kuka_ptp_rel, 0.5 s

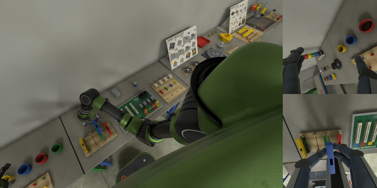R joints -25 14 96 37 -94 124, 480 37 175, -9 -3 -100, 1 -100 3, 10, tips 0 -13 145, 12 14 147, -12 14 146. L joints 37 1 120 0 -109 0, 473 512 248, 63 47 -62, -50 -37 -78, 126, tips 0 75 145, 12 -74 147, -12 -74 147. Torso joints 775. Base. Head -37 57. Camera 89 -40 927, 43 -33 -84, -60 -80 0

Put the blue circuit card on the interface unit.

R: PTP_REL {A1 13.28, A2 -2.30, A3 -2.52, A4 1.52, A5 -4.82, A6 -12.76}
R: GRIP(0.0)
